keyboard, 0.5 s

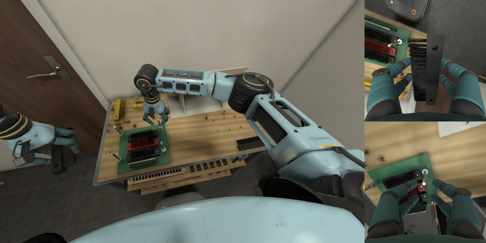R -113 455 333, -2 100 -1, 100 2 -4, 27, tips 18 -21 131, 19 21 131, -19 21 131, -19 -21 131. L -388 380 152, 0 100 0, -85 0 -52, 50, tips 19 33 131, 19 -33 131, -19 -33 131, -19 33 131. Base. Head -11 54. Camera 609, 0 81 58, 100 0 0

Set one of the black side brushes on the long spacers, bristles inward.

R> d107 r19 s9 e16 L> d109 f34 w67 e15 l1 x15
